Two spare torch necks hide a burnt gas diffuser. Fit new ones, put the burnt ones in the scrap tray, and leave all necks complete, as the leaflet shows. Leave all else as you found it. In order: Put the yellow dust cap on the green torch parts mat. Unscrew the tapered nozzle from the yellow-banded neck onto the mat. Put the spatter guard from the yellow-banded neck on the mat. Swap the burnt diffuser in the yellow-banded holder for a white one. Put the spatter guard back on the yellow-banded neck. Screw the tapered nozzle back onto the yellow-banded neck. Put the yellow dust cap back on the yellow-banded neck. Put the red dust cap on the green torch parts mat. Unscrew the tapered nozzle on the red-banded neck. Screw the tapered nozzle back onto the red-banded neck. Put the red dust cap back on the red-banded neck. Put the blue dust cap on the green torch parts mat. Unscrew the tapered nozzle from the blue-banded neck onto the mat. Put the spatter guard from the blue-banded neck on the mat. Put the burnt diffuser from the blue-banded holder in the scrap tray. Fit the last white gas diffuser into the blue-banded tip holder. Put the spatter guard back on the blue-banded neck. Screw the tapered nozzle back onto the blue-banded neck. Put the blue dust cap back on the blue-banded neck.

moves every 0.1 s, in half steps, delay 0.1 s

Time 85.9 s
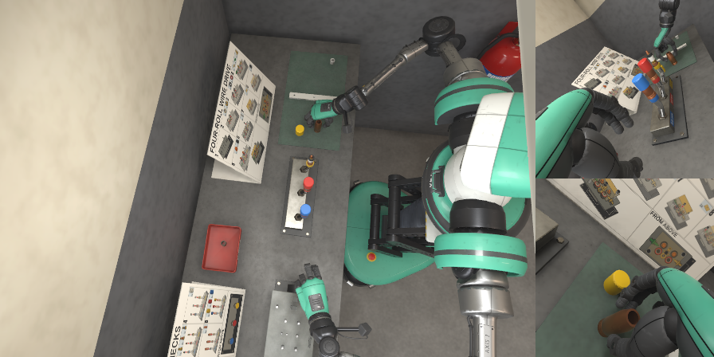C573 R538807398499600501401499514031t515523624i523569625m507569625r490540566l478539559e631745445 L524767257491591539521541411037t515479624i524427625m506427625r490459566l479460559e608713194

Rt500504500i500495500m500495500
Rt500505500m500495500
Rt500505500i500496500m499500500
R500498500t500502500i500499500m499499500
R500492500t501514496i499494498m499493497r500500499l500500499
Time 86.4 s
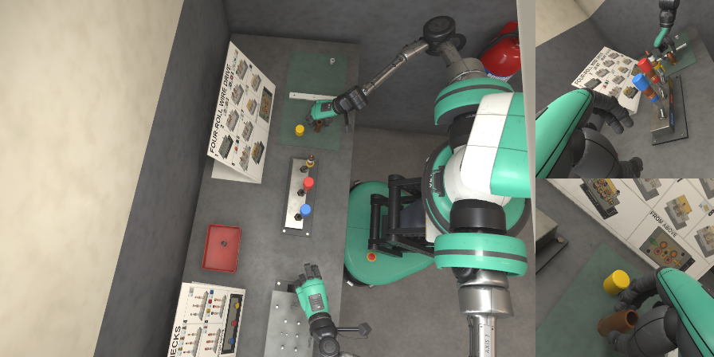C573 R538806398499600501401499514022t515527625i524564626m507565626r490540566l478539559e631744445 L524767257491591539521541411037t515479624i524427625m506427625r490459566l479460559e608713194

R500484500t502522492i498489496m500488495r500500497l501500497
R500474500498500499500
R500468500t502521493i499489497m500487495r500500497
R500460500t502523492i499488496m499486494r500500497l501500498
R500456500t502526491i498487496m499485494l500500498
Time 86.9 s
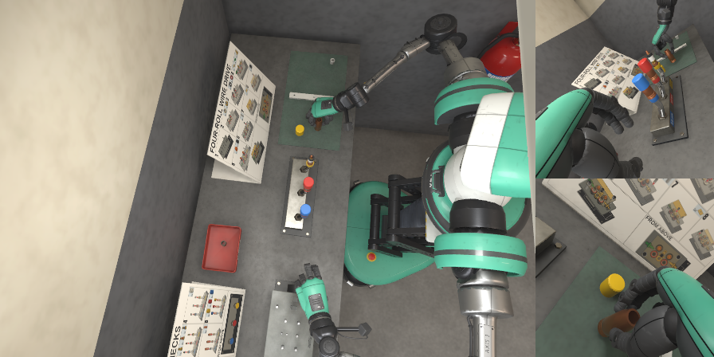C573 R538802398499600500401499514018t515530624i523562625m506564625r490540563l479539556e631742446 L524767257491591539521541411037t515479624i524427625m506427625r490459566l479460559e608713194

R500448500501500498500t502529489i497486495m499484493r500500497l500500498
R498442499t503529488r500501497l500500498
R498436499m500484493l500501498
R499430497r500501498l500501498e492480503
R498424493
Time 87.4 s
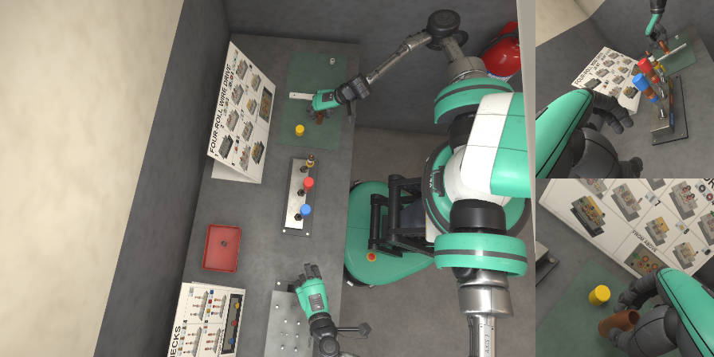C573 R538788398500600500401500514017t516530624i523561625m506564625r490541558l479540553e631739447 L524767257491591539521541411037t515479624i524427625m506427625r490459566l479460559e608713194

R497420486498500499500
R492418476t502529488r500501499l500501499
R488420463
R487428450501500498500
R485440439m499483492r500501499
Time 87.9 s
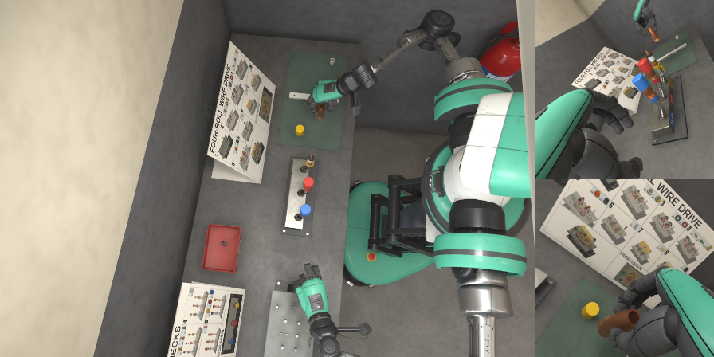C573 R536767393500600499401500514017t515530624i523561625m507564625r490542557l478541552e623739445 L524767257491591539521540411037t515479624i524427625m506427625r490459566l479460559e608713194

R481450431
R481460426499500497500
R481470425
R484476428
R487484433e442494457
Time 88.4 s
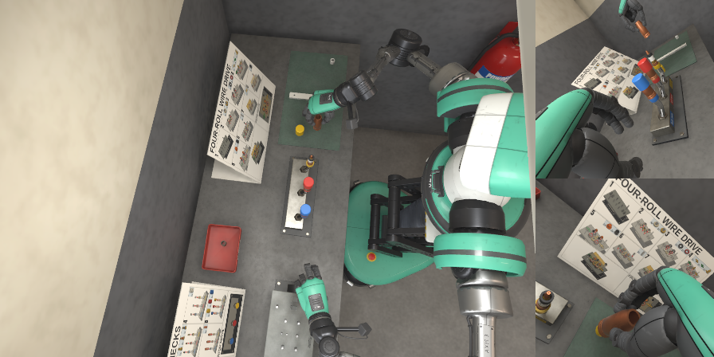C573 R531754373502600499401502514017t515530624i523561625m507564625r490543556l478541551e595746432 L524767257491591539521540411037t515479624i524427625m506427625r490459566l479460559e608713194

R489490438e453482467
R490496443e461478473
R491504450
R490506458e475484482
R493516467e484482492
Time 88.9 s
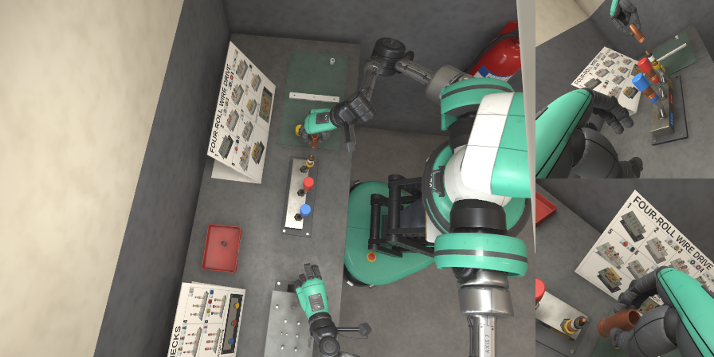C573 R528753358502600499401502514017t515530624i523561625m507564625r490543556l478541551e585742424 L524767257491591539521540411037t515479624i524427625m506427625r490459566l479460559e608713194

R497520480
R500520489
R500518496
R501512498498500499500
R500506500
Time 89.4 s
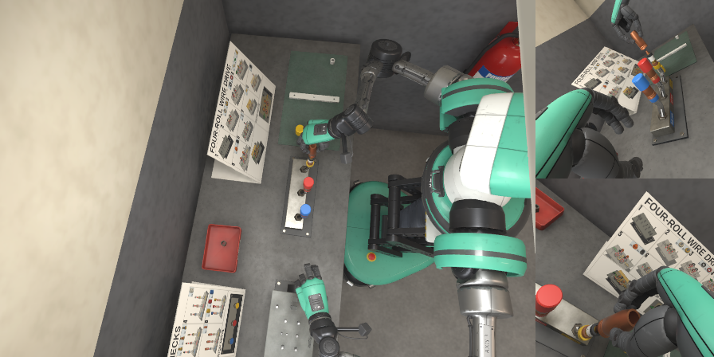C573 R527758354502600499401502514017t515530624i523561625m507564625r490543556l478541551e584742423 L524767257491591539521540411037t515479624i524427625m506427625r490459566l479460559e608713194

hold
hold
R501502498501500503500
R501506496502500505500
R501508496504500506500
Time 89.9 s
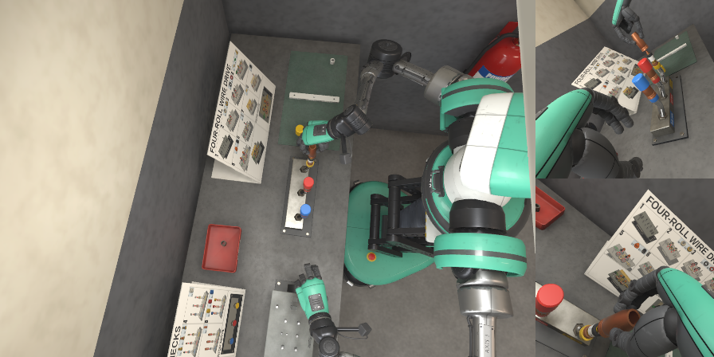C573 R527759354502600499401502514017t515530624i523561625m507564625r490543556l478541551e584742423 L524767257491591539521541411037t515479624i524427625m506427625r490459566l479460559e608713194

R501510498505500504500
R501510498503500503500
R498510499
R500510500
R500508500
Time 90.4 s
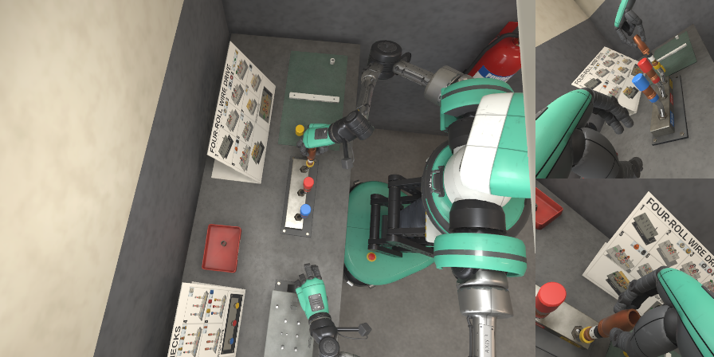C573 R527762353498600502401498514017t515530624i523561625m507564625r490543556l478541551e585743423 L524767257491591539521541411037t515479624i524427625m506427625r490459566l479460559e608713194

R500504500
hold
hold
hold
R503498499502500501500
R504498500
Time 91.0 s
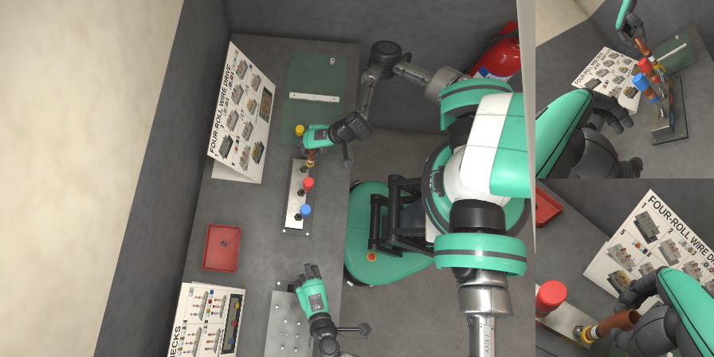C573 R527763353498600502401498514017t515530624i523561625m507564625r490543556l478541551e585744424 L524767257491591539521541411037t515479624i524427625m506427625r490459566l479460559e608713194

R504500500
R503504499
R501506498
R500506500
R500508500
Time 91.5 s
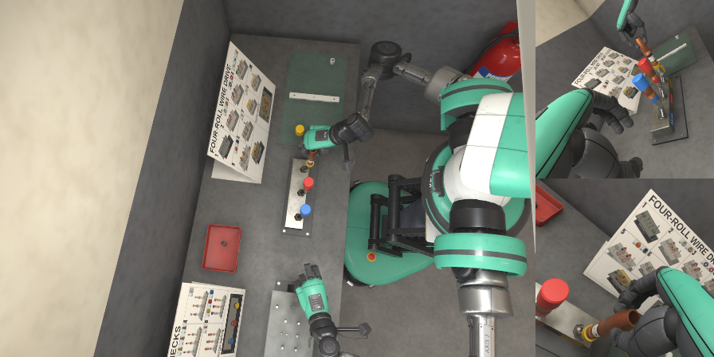C573 R528764353498600502401497514017t515530624i523561625m507564625r490543556l478541551e585744423 L524767257491591539521541411037t515479624i524427625m506427625r490459566l479460559e608713194

R502510501
R502510501
R500510500
R500510500t503528489i498487495m498482491
R500512500
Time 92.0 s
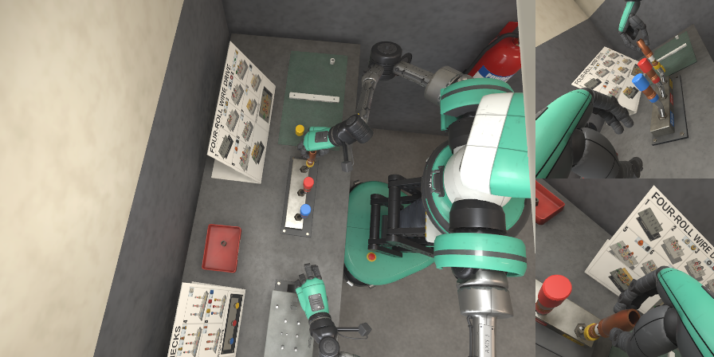C573 R528767353498600502401497514017t515530624i523561625m507564625r490543556l478541551e586745424 L524767257491591539521541411037t515479624i524427625m506427625r490459566l479460559e608713194

R500512500
R500512500
R501512503
R501512503
R500510500
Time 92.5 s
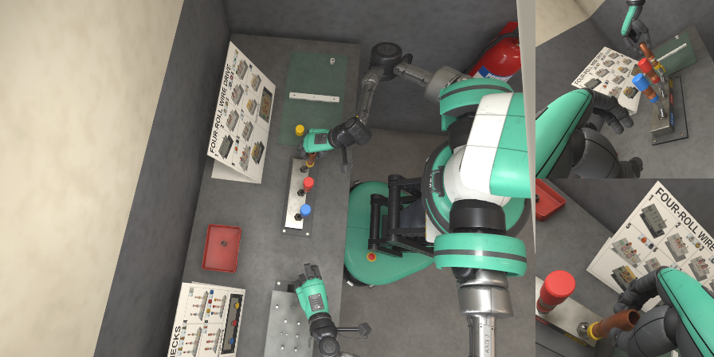C573 R528770353498600502401497514017t516530624i524561625m505563625r490543556l478541551e587747424 L524767257491591539521541411037t515479624i524427625m506427625r490459566l479460559e608713194

R500508500
R500506500
R502504501t501528489
R502502501
hold
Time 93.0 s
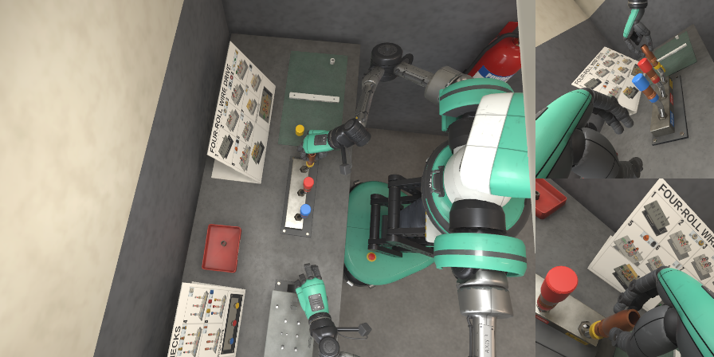C573 R528772353498600502401497514017t516530624i524561625m505563625r490543556l478541551e587748424 L524767257491591539521541411037t515479624i524427625m506427625r490459566l479460559e608713194

hold
R498500499
R496502499498500499500
R498504499
R500504500
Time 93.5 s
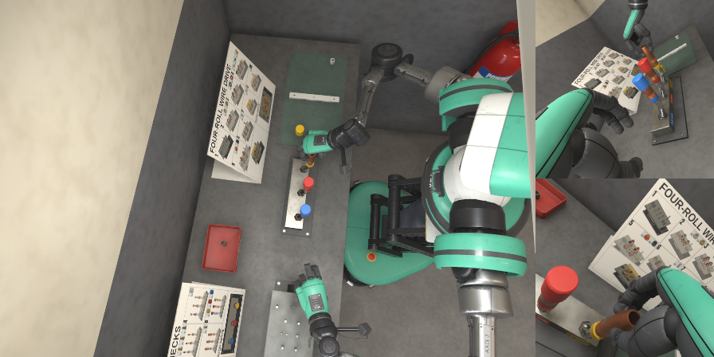C573 R527773353498600502401498514017t515530624i524561625m505563625r490543556l478541551e587748424 L524767257491591539521541411037t515479624i524427625m506427625r490459566l479460559e608713194

R502506501
R503508499
R503510499
R500510500
R500512500t500528489
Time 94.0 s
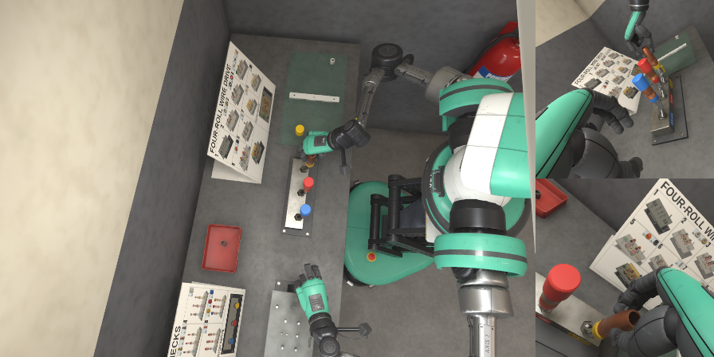C573 R528774353498600502401498514017t515530624i524560625m505563625r490543556l478541551e588748424 L524767257491591539521541411037t515479624i524427625m506427625r490459566l479460559e608713194

R500512500
R500510500
R500510500
R500512500e503498503
R500514500
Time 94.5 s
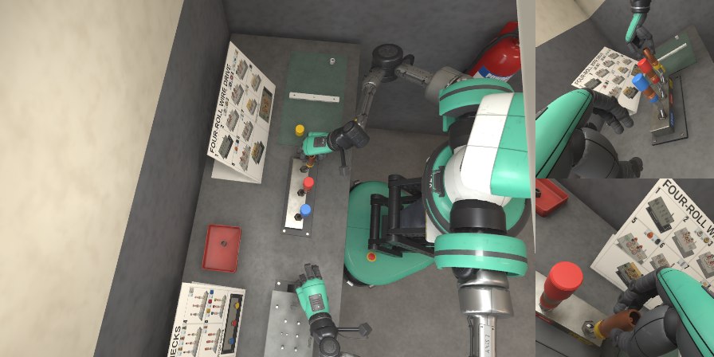C573 R528775353497600501401497514017t514530624i524560624m505563625r490543556l478541551e588749424 L525767257491591539521541411037t515479624i524427625m506427625r490459566l479460559e608713194

hold
hold
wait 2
R501512503
hold
R500512504
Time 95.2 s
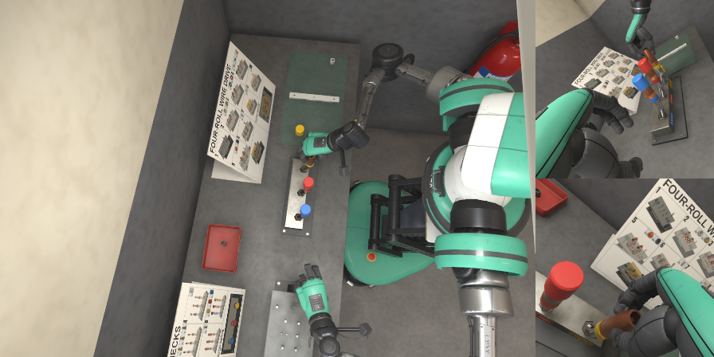C573 R527776353497600501401497514016t514530624i524560624m505563624r490543556l478541551e588749425 L525767257491591539521541411037t515479624i524427625m506427625r490459566l479460559e608713194

hold
hold
hold
R500512504t503538482i497484493m500479489
R502514505t503540481i497483493m500477489
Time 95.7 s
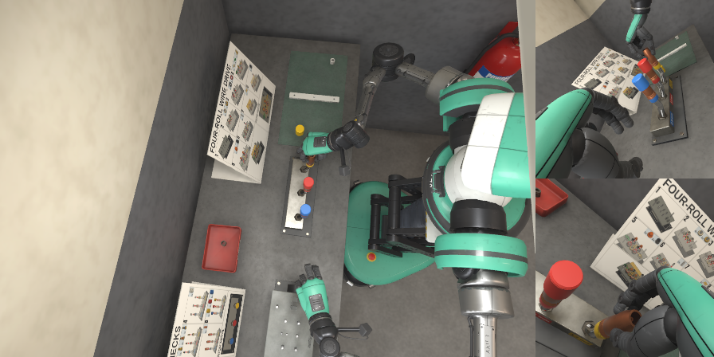C573 R527776353497600501401497514016t514530624i524560624m505563624r490543556l478541551e589749425 L525767257491591539521541411037t515479624i524427625m506427625r490459566l479460559e608713194

Rt503540480i497483493m502477488
R500512504m503476487
R501512503m500477488
hold
hold
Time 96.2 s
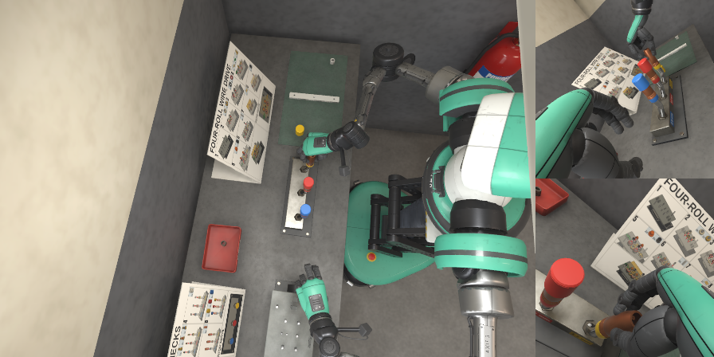C573 R528777353497600501401497514015t514530624i523558624m505563624r490543556l478541551e589749425 L525767257491591539521541411037t515479624i524427625m506427625r490459566l479460559e608713194

R502512505
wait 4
R500512504
hold
R499512504
hold
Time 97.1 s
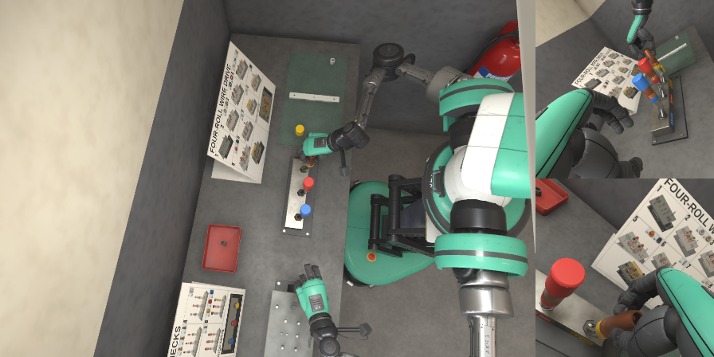C573 R528777353497600501401497514015t514531624i523558624m505563624r490543556l478541551e589749425 L525767257491591540521541411037t515479624i524427625m506427625r490459566l479460559e608713194

R497512501
hold
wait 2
R500508504
R500506504
R499504504
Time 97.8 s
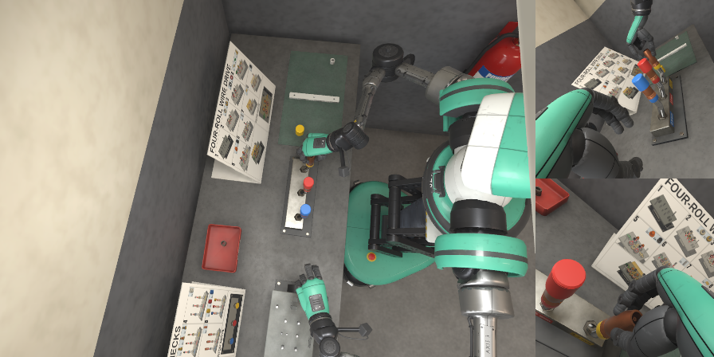C573 R527777353498600501401497514015t514531624i523558624m505563624r490543556l478541551e589749425 L525767257491591540521541411037t515479624i524427625m506427625r490459566l479460559e608713194

R499502504
R499500504
R499498502
R499496502
R499494504
hold
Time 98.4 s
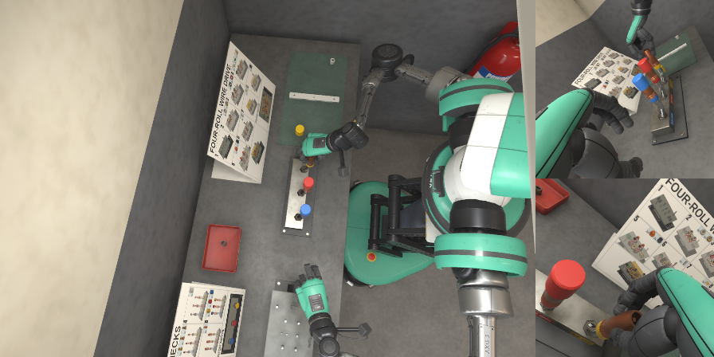C573 R527777353498600502401498514015t514530624i523558624m505563625r490543556l478541551e588749424 L524767257491591539521541411037t515479624i524427625m506427625r490459566l479460559e608713194

hold
R499494502
hold
Rt502532486i498488495m500481491
Rt500511497i499496499m501493498
Rt500499500i500501500m501500500
Rt500499500i500501500m501501500
Rt500499499i500502499m500502499
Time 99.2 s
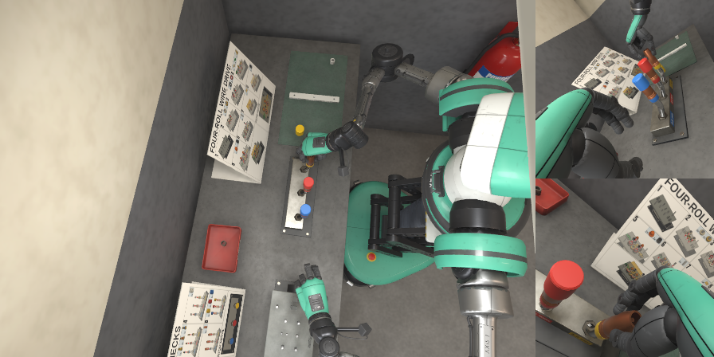C573 R527776353498600502401498514019t514528624i524560624m505565625r490543556l478541551e588749425 L524767257491591539521541411037t515479624i524427625m506427625r490459566l479460559e608713194

R502498501t500499499i500502499m499502499
Rt500495500i500506501m500506500r500499501l500499501
Rt500489500i500514501m501511500r500497503l500499504
Rt500486500i500519501m501515500r500498506l500499503
Ri500514500m501511500l501499506
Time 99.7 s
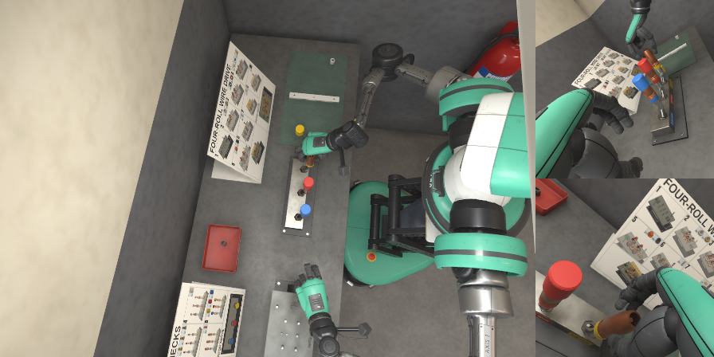C573 R527776353498600502401498514037t514520624i524570625m505574625r490540558l478540554e588749425 L524767257491591539521541411037t515479624i524427625m506427625r490459566l479460559e608713194

Rt501495500m501505500r500500503
Rr500500502l501499504
Rr500500502
Rr500500502
Rr500500502
Rr500500502
hold
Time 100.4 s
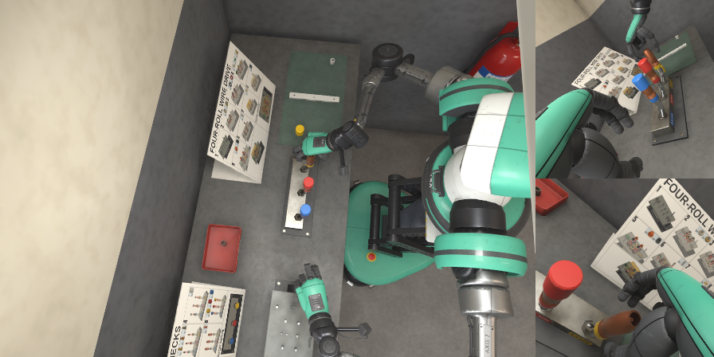C573 R527776353498600502401498514053t515513624i524581625m506581625r490540565l479539559e588749425 L524767257491591539521541411037t515479624i524427625m506427625r490459566l479460559e608713194

R500498500
R500490500
R500480500
R500470500
R500462500
R500456500
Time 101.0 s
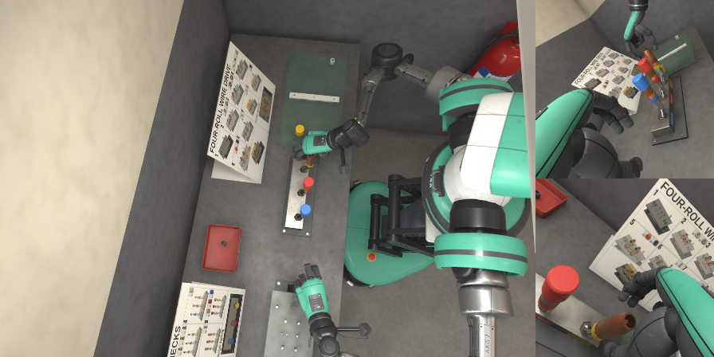C573 R527772353498600502401498514053t515513624i524581625m506581625r490540566l479539559e587747424 L524767257491591539521541411037t515479624i524427625m506427625r490459566l479460559e608713194

R502452505
R498458523
R492470544e520478527
R487486563498500499500
R484498575
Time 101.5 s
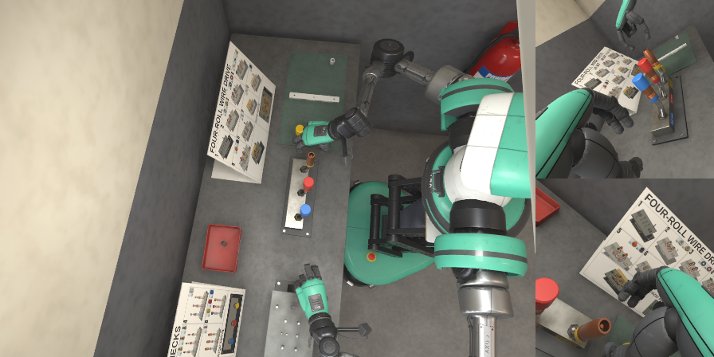C573 R526761359498600502401498514053t515513624i524581625m506581625r490540566l479539559e590742428 L524767257491591540521541411037t515479624i524427625m506427625r490459566l479460559e608713194

R483508584
R484510588
R486516589
R486526587500500500500
R491544576
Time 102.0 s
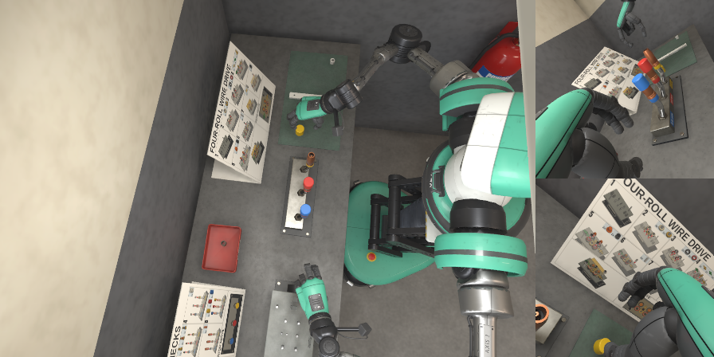C573 R522764381498600501401498514053t515513624i524581625m506581625r490540566l479539559e605741439 L524767257491591540521541411037t515479624i524427625m506427625r490459566l479460559e608713194

R493558564
R495574547500500500500
R498584533
R499586521
R500582511498500499500e512512502
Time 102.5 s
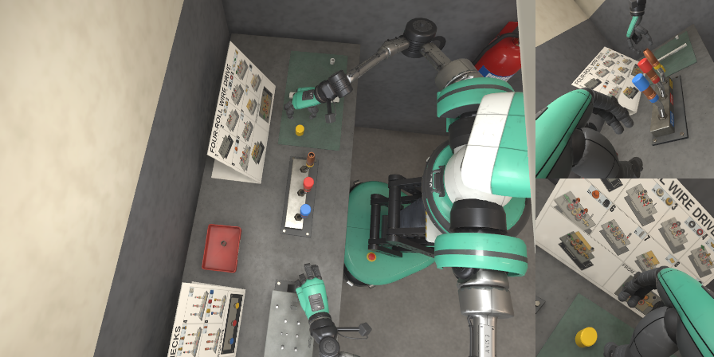C573 R520780394499600501401499513053t515513624i524581625m506581625r490540566l479539559e614742442 L524767257491591539521541411037t515479624i524427625m506427625r490459566l479460559e608713194

R498576506
R499570504
R500560500
R503554499
R503548499
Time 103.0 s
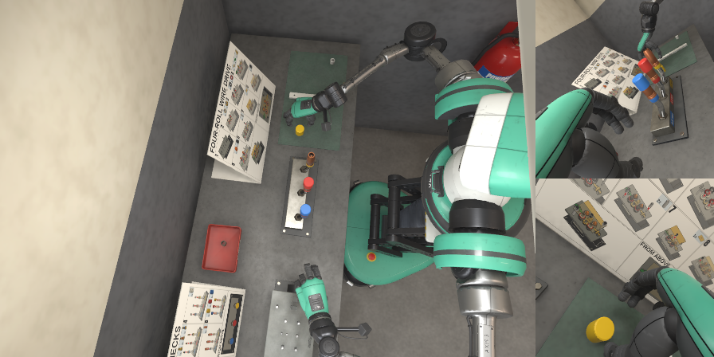C573 R520800396500600500401500513053t515513624i524581625m506581625r490540566l479539559e615747442 L524767257491591539521540411037t515479624i524427625m506427625r490459566l479460559e608713194

R501544498
R499536497
R500530500
R502522501
R502516501
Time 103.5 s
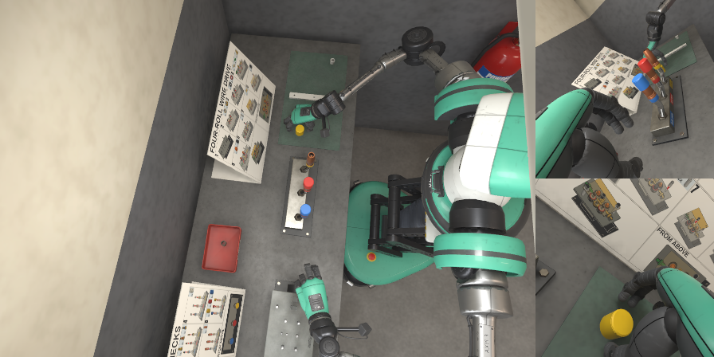C573 R520811396499600500401499513053t515513624i524581625m506581625r490540566l479539559e615750440 L524767257491591539521540411037t515479624i524427625m506427625r490459566l479460559e608713194

R502508501
R500502500
hold
hold
Rt500505501i500495501m500496501
hold
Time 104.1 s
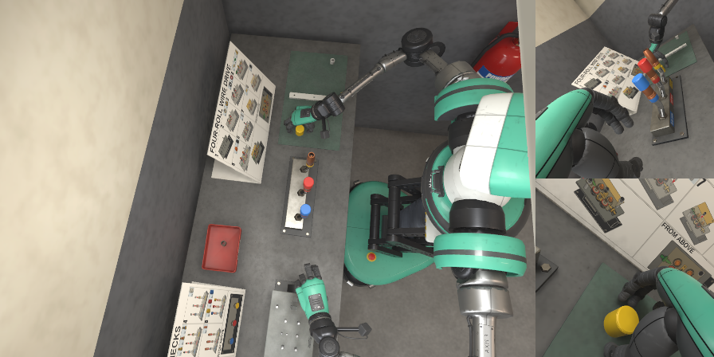C573 R520813396499600500401499513053t515513624i524581625m506581625r490540566l479539559e616751440 L524767257491591539521541411037t515479624i524427625m506427625r490459566l479460559e608713194

Ri500495500m500495500
Rt500504500i500494500m500494500
Rt500504500i500494500m500494500
Rt500505500i500495500m500495500
Rt499505500i500494500m500495500
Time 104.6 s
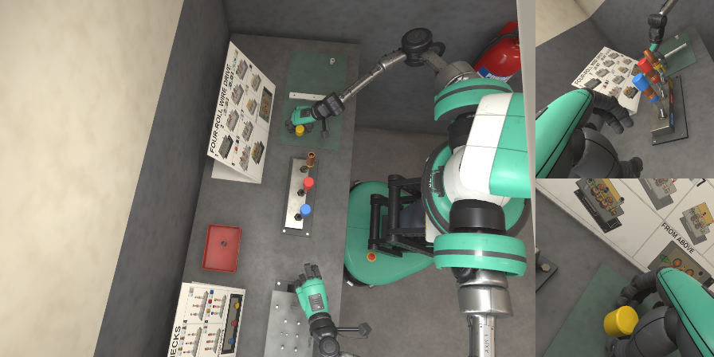C573 R520813396499600500401499513037t516520625i524571626m506573626r490540566l479539559e616751440 L524767257491591539521541411037t515479624i524427625m506427625r490459566l479460559e608713194

Rt499505500i500494500m500495500
Rt500505500i500494500m500495500
Rt500501500m500494500
Rt501508498i499496499m500497499
Rt502522494i498490497m500491496r500501498l500500498
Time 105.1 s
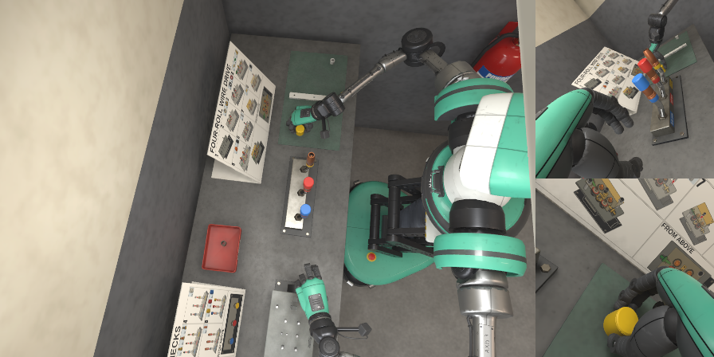C573 R520813396499600500401499513028t515523625i524565626m506567626r490540566l479539559e616751440 L524767257491591539521541411037t515479624i524427625m506427625r490459566l479460559e608713194

Rt504535487i498485494m499487493r500500497
Rt504536486i498483494m499484493l501500497
Rt504536486i497482494m499483493r500500497
R500496500i497482494r500500497l501501498
R500488500i497484494m500482492l500500498
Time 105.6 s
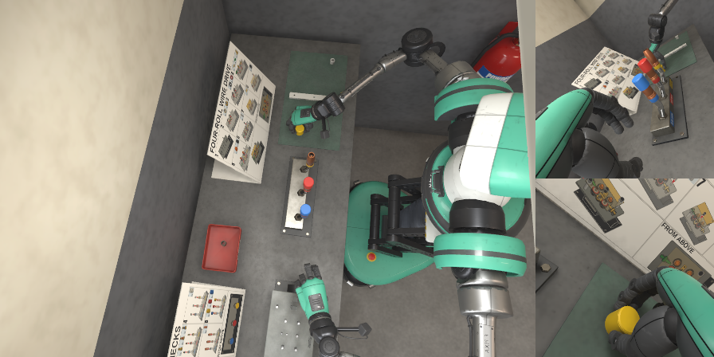C573 R520813396499600500401499513023t515527624i524563625m505567625r490540562l480539556e616751440 L524767257491591539521541411037t515479624i524427625m506427625r490459566l479460559e608713194

R500478500r500500497l500500498
R500470500
R501466498t503534486i497487495m500481492r500501497l500501498
R501460498
R500452500
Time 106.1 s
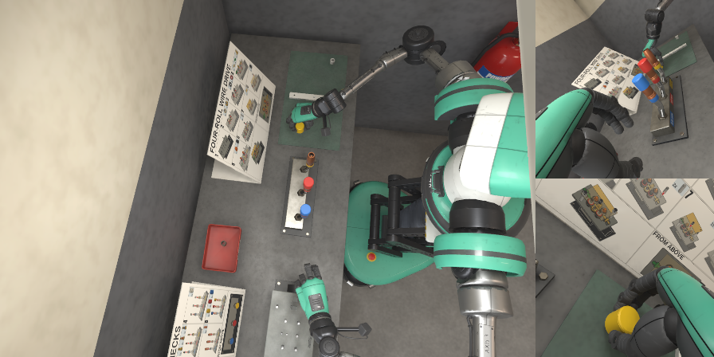C573 R521806396499600500401499513022t515527624i524562625m505567625r491541558l479540553e616749441 L524767257491591539521541411037t515479624i524427625m506427625r490459566l479460559e608713194

R500446500i498486495r499501498l500501499
R501442503e498476506
R501434503
R501428498r500502499l500501499
R500422494
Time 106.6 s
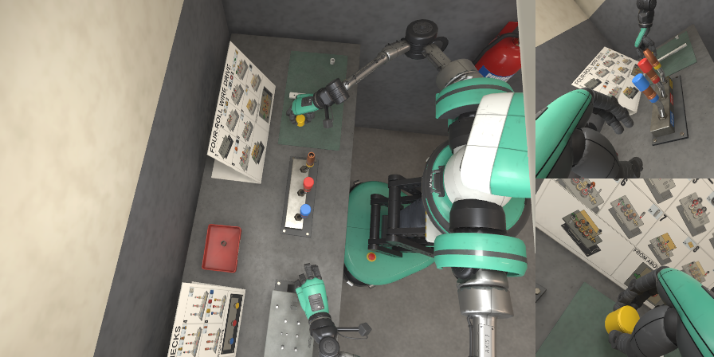C573 R521791396499600500401499513022t515528624i524562625m505567626r490542556l478541552e616744442 L524767257491591539521541411037t515479624i524427625m506427625r490459566l479460559e608713194

R503416486
R505414476
R508418462
R513426449
R516438435e451490482
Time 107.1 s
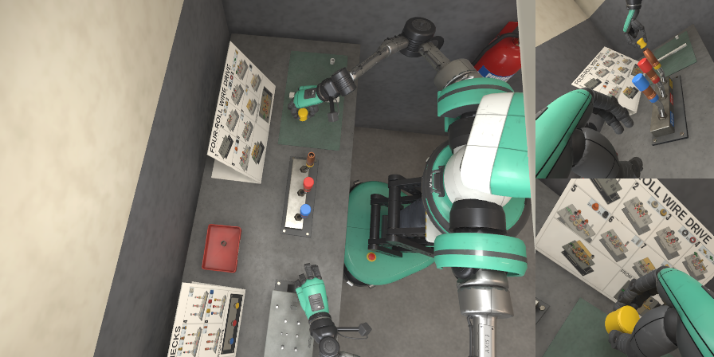C573 R522769390499600500401499513022t515528624i524562625m505568626r490543556l478542551e611741442 L524767257491591539521540411037t515479624i524427625m506427625r490459566l479460559e608713194

R517450427
R516462425
R513470426
R510480429
R509488431t502533486m500480491
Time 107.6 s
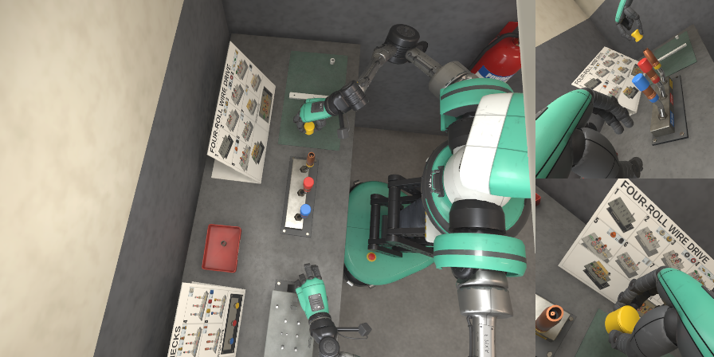C573 R526758369499600500401499513022t515528624i524562625m505568626r490543556l478542551e595740433 L524767257491591539521540411037t515479624i524427625m506427625r490459566l479460559e608713194

R507494436
R505498442
R503506452
R501514462
R501522475
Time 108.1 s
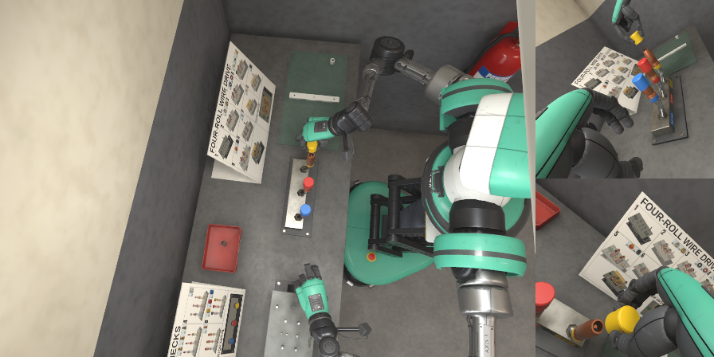C573 R527758356499600500401499513022t515528624i524561625m506568626r490543556l478542551e586741426 L524767257491591539521540411037t515479624i524427625m506427625r490459566l479460559e608713194

R500526489
R501524498
R500518500
R500510500
R500504500
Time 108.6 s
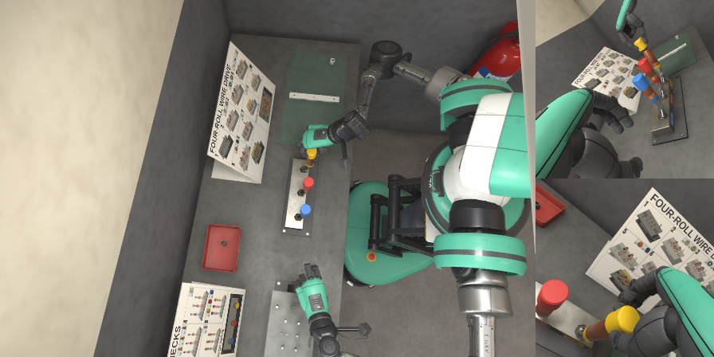C573 R527764353499600500401499513022t515528624i524561625m506568626r490543556l478542551e585744424 L524767257491591539521540411037t515479624i524427625m506427625r490459566l479460559e608713194

hold
hold
R502502501
R504506501502502501500
R504508501
R502508501501500503500
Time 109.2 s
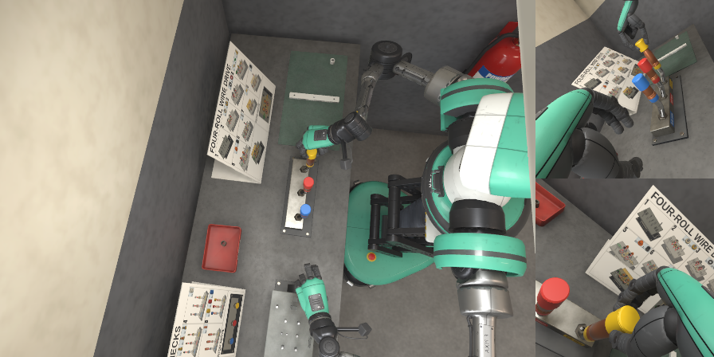C573 R528765353499600500401499514022t515528624i524561625m506568626r490543556l478542551e586744424 L524767257491591539521541411037t515479624i524427625m506427625r490459566l479460559e608713194

R500510500
R500512500e505498504
R500512500
R500510500
R502514501
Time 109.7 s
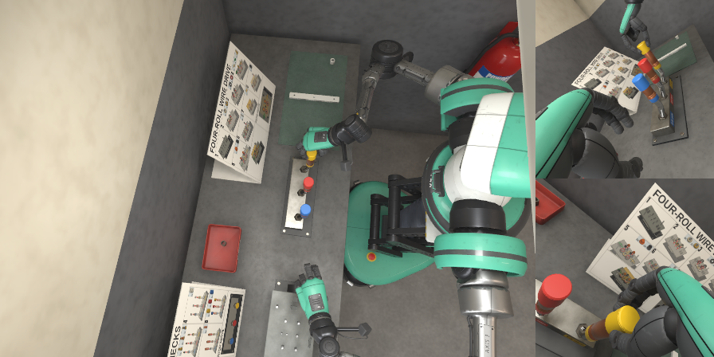C573 R528768353498600501401498514022t515528624i524561625m506568626r490543556l478542551e587745425 L524767257491591539521541411037t515479624i524427625m506427625r490459566l479460559e608713194

R500512500
R500512500
R501510498
R501508498
R500508500
